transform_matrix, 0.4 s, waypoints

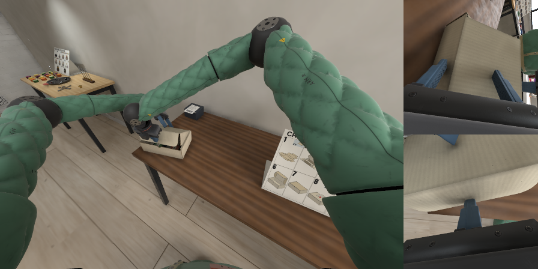R 657 245 137, 29 -8 -95, -26 -97 1, 0. L 807 211 107, -65 -56 -51, -70 18 69, 90. Base. Head 0 41. Camera 150 5 629, 74 0 -67, 0 -100 0
right matrix: 0.920 -0.258 0.295 0.657 -0.244 -0.966 -0.084 0.245 0.306 0.005 -0.952 0.137; gripper: 0.000
left matrix: 0.291 -0.699 -0.653 0.807 -0.809 0.184 -0.558 0.211 0.511 0.691 -0.512 0.107; gripper: 0.090
base: 0.000 0.000 0.000
head: 0.000 0.721

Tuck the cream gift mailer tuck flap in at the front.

right matrix: 0.919 -0.257 0.299 0.674 -0.243 -0.966 -0.084 0.240 0.311 0.004 -0.951 0.133
left matrix: 0.275 -0.722 -0.635 0.805 -0.806 0.187 -0.562 0.212 0.524 0.667 -0.530 0.104
